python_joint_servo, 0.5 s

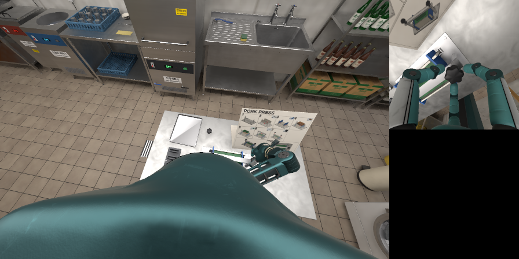R joints 57 14 100 40 -101 116, 349 -287 146, 0 0 -100, -94 -34 0, 45, tips 0 -30 152, 27 15 152, -27 15 152. Torso joints 838. Base. Camera 95 11 865, 47 8 -88, 17 -99 0
arm.servo_j([0.995, 0.247, 1.753, 0.692, -1.756, 2.020])
arm.gripper.move(0.045)
arm.move_thumb(0.000, -0.030, 0.152)
arm.move_index(0.027, 0.015, 0.152)
arm.move_middle(-0.027, 0.015, 0.152)
torso.move(0.838)
base.move(0.000, 0.000, 0.000)

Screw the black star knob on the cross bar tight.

arm.servo_j([0.996, 0.248, 1.750, 0.691, -1.754, 2.024])
arm.gripper.move(0.034)
arm.move_thumb(0.000, -0.025, 0.152)
arm.move_index(0.021, 0.012, 0.152)
arm.move_middle(-0.021, 0.013, 0.152)
